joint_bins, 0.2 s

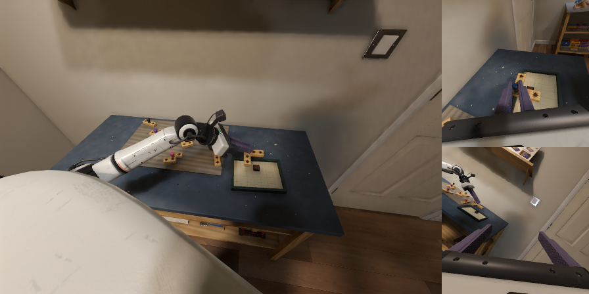R joints -37 22 66 121 -54 75 -87, 314 -398 244, 81 58 -7, 56 -72 40, 128. L joints 16 46 -20 114 -121 51 -9, 545 181 97, 63 -53 -57, -64 -77 0, 16. Torso joints 355. Base. Head 33 46. Camera 138 44 526, 59 38 -71, 54 -84 0

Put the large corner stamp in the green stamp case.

128 128 128 128 128 128 128 255 136 113 118 126 106 134 141 0 128 128 128 128 128 128
